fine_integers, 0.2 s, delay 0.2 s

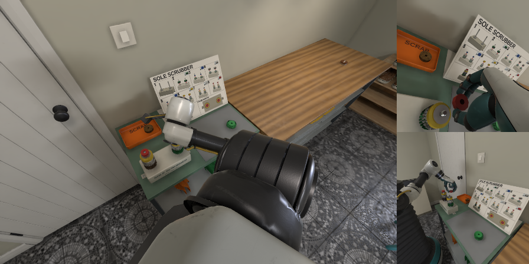R 349 -386 214, 1 0 -100, 73 -68 1, 25, tips 15 28 124, 24 68 125, 6 68 125, -10 42 56, -22 42 51. Base. Head -57 52. Camera 30 -69 750, 33 -51 -79, -84 -54 0
34872,-38636,21381,28752,12590,117,2499,1498,2773,12390,2398,6752,12494,639,6792,12494,-1049,4212,5617,-2214,4197,5071,0,0,0,-9979,9110

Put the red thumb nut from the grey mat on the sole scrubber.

33919,-36756,20036,28625,13041,-2,1030,1579,3666,12188,2298,6331,12400,630,6358,12334,-1071,4232,5607,-2176,4198,5054,-12,-4,2,-9952,9108
